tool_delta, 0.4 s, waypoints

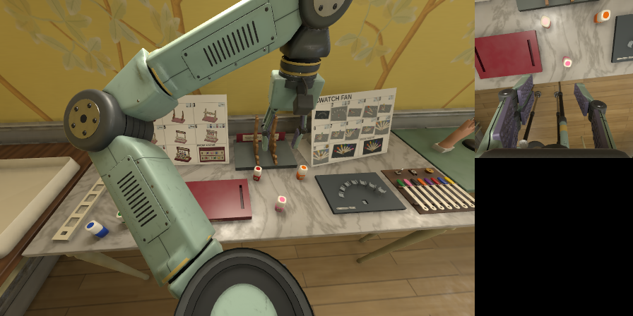R 104 243 296, 0 100 -2, 100 0 -6, 60. Base. Camera 549, 0 72 70, 100 0 0

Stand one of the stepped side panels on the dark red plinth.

R645482533500502494475 B500500500
